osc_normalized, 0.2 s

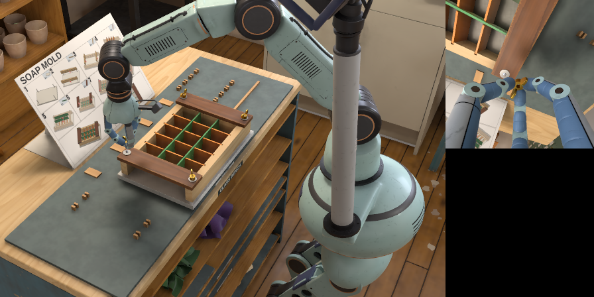R 486 273 165, 1 -3 -100, 6 100 -3, 10, tips 0 -16 146, 11 7 146, -8 5 146. Base. Camera -287 1176 1168, 35 -66 -66, -88 -48 1

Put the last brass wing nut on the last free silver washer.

[0.034, -0.043, 0.011, -0.013, 0.017, 0.599, 1.00, 0.000, 0.000, 0.000, 0.000, 0.000, 0.000, 0.000, 0.000, 0.000, 0.000, 0.000, 0.000]
